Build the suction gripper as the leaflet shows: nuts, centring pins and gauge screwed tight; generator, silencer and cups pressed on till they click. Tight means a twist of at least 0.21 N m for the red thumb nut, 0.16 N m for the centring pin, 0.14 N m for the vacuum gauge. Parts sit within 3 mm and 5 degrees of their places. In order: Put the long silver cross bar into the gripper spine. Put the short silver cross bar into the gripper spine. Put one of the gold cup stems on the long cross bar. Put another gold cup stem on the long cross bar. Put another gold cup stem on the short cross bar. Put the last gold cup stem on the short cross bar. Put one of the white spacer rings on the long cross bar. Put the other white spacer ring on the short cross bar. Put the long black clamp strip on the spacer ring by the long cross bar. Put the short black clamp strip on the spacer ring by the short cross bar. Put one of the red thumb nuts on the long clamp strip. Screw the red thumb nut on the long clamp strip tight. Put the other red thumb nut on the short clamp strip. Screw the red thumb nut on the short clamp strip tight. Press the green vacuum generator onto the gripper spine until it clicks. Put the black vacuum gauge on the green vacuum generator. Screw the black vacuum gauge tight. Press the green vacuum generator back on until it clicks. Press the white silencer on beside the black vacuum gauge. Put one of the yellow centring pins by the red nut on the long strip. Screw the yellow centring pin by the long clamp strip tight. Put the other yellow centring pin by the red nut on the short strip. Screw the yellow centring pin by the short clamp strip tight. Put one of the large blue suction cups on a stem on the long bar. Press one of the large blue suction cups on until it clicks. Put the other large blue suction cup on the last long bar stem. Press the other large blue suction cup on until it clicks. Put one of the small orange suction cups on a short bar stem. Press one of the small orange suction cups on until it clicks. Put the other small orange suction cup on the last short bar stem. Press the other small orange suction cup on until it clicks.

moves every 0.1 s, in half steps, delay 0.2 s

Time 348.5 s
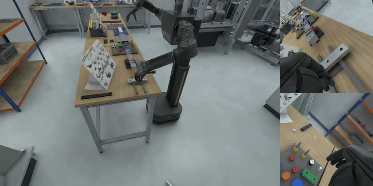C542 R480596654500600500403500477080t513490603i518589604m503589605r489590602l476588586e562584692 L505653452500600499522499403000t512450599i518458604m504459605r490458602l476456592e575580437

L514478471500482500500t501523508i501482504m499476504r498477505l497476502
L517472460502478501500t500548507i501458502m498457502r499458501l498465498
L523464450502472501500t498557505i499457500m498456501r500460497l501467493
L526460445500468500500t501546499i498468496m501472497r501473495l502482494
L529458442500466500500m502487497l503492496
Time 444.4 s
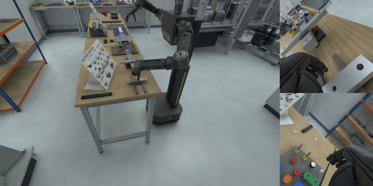C542 R479596651500600500403500476080t513490603i518589604m503589605r489590602l476588586e561584688 L498667481500600500523500403063t512499604i517423605m504423605r490422602l477421590e568600439

L504520501
hold
hold
hold
hold
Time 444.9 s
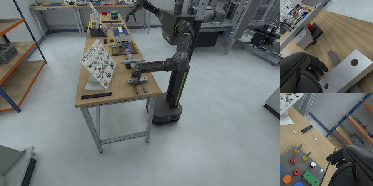C542 R479596651500600500403500476080t513490603i518589604m503589605r489590602l476588586e561584688 L499671481500600500523500403063t512499604i517423605m504423605r490422602l477421590e568602440

Lt500495500i500505500m500505500r500506500l500503501
hold
Lt500495500i500505500m500505500r500506500l500507501
Lt500495500i500505500m500505500r500505500l500507501
Lt500495500i500505500m500505500r500505500l500506500
Li500505500m500505500r500505500l500505500
Lt500496500i500505500m500505500r500505500l500505500
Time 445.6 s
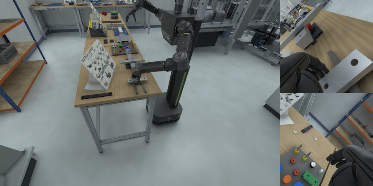C542 R479596651500600500403500476080t513490603i518589604m503589605r489590602l476588586e561584688 L499671481500600500523500403050t513493605i517430605m504429606r490430602l477429592e568602440

Lt500496500i500505500m500505500r500505500l500505500
Lt500496500i500505500m500505500r500505500l500505500
Lt500496500i500505500m500505500r500504500l500505500
Lt500501500i500502500m500506500r500499500l500505500
Lt500492499i500503499m500502499r499500500l500503500
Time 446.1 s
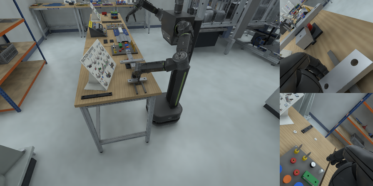C542 R479596651500600500403500476080t513490603i518589604m503589605r489590602l476588586e561584688 L499671481500600500523500403038t513487605i517437605m504436606r490437602l477437592e568602440

Lt501483497i500507499m500503499r500502500
Lt502475494i500510498m500504498
Lm500505498
Lt501477494i500513497m500508497r500503500l500502500
Lm500509498
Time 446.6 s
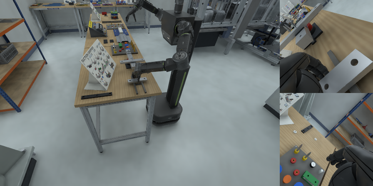C542 R479596650500600500403500476080t513490603i518589604m503589605r489590602l476588586e561584688 L499671481500600500523500403035t513485604i517438605m504437606r490437602l477440592e568602440

hold
Lm500508498r500504499
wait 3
L501488498
L500474500
L502456501
L502442504
L502426507
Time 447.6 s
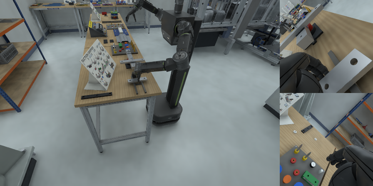C542 R479596650500600500403500476080t513490603i518589604m503589605r489590602l476588586e561584688 L499669481500600500523500403035t513485604i518438605m503438605r489438602l477442592e569600439

L500418513e503466490
L498414523
L492416537
L493422550
L492428557
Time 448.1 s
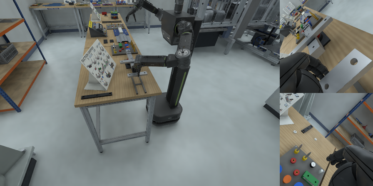C542 R479596650500600500403500476080t513490603i518589604m503589605r489590602l476588586e561583688 L498653484500600500523500403035t513485604i518438605m503438605r489438602l477442592e569594437

L490440560
L486450562
L485464566
L484472571500502500500
L485478576499502502500e447498520
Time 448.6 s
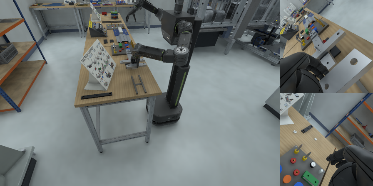C542 R479596651500600500403500476080t513490603i518589604m503589605r489590602l476588586e561583688 L496640496500600500523500403035t513485604i518438605m503438605r489438602l477442592e563592439

L484480581
L484482585499502502500
L481484588499502502500t499477494
L481486588
L481488588
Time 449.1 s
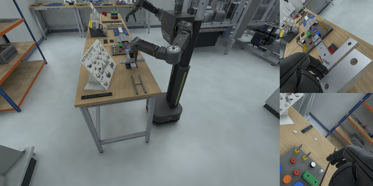C542 R479596651500600500403500476080t513490603i518589604m503589605r489590602l476588586e561584688 L492636513500600499522499402035t513485604i518438605m503438605r489438602l477442592e550593445

L484490585
L482492584e440500547
L483496582e443498550
L483498582
L486500582
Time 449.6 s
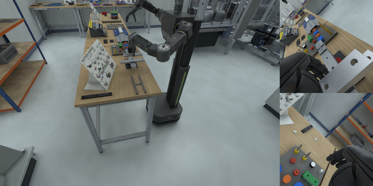C542 R479596651500600500403500476080t513490603i518589604m503589605r489590602l476588586e561584688 L487634532499600498522498402035t512485604i518438605m503438605r489438602l477442592e537594455

L485502584
L483504582
L482504584
L480506583
L483506582
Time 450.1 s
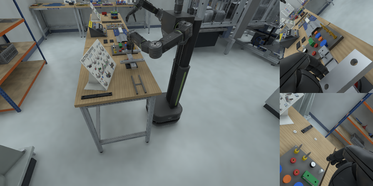C542 R479596651500600500403500476080t513490603i518589604m503589605r489590602l476588586e561584688 L483635551499600498522498402035t512485604i518438605m503438605r489438602l477442592e526595468

L482506581500500503500
L482506581e465498574
L483508580
L485510576
L487512570
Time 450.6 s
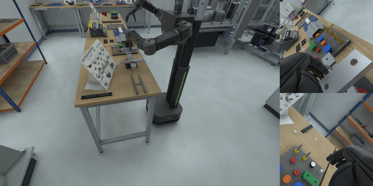C542 R479596651500600500403500476080t513490603i518589604m503589605r489590602l476588586e561584688 L478637569499600498522498402035t512485604i518438605m503438605r489438602l477442592e518596484

L489514562
L491514548
L494512535
hold
L500502507
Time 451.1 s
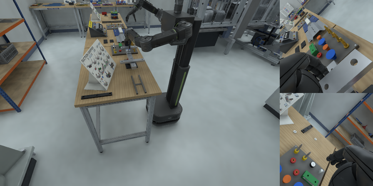C542 R478596651500600500403500476080t513490603i518589604m503589605r489590602l476588586e561584688 L475641583499600498522498402035t512485604i518438605m503438605r489438602l477442592e515597496

hold
hold
Lt501477494
hold
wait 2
L503498500498500499500
